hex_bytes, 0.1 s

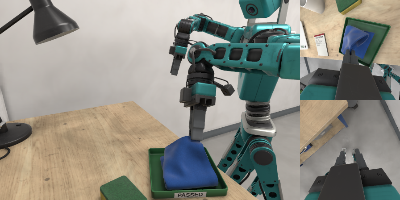R 116 201 972, -21 98 -2, -1 2 100, 34. L 114 252 449, -12 87 -48, -13 47 88, 5. Camera 354, 0 33 94, 100 0 0

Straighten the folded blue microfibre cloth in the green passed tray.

800800800800800800A468048258097F585D7CCFFF
